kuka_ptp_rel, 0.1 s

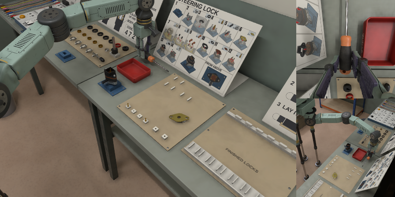R joints -27 98 91 54 83 94 70, 897 2 48, 1 0 -100, -99 11 -1, 33. Torso joints 600. Base. Camera 154 -678 682, 55 49 -68, 66 -75 0

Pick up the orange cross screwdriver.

PTP_REL {A1 -0.55, A2 1.45, A3 -0.50, A4 1.72, A5 0.18, A6 0.31, A7 2.29}
GRIP(19.6)
